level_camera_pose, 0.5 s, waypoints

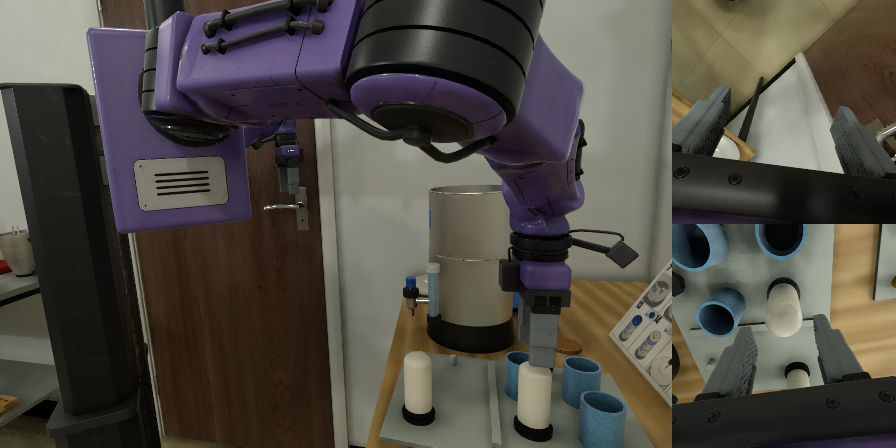R 253 263 478, 0 100 0, -25 0 -97, 54. L -140 86 1110, 0 100 0, -37 0 93, 94. Base. Camera 398, -1 17 98, 100 6 0
R563566369500600500475500403054 L465521528500600500463500593094 B500500500

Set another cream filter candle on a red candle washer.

R564574369500600500475500403054
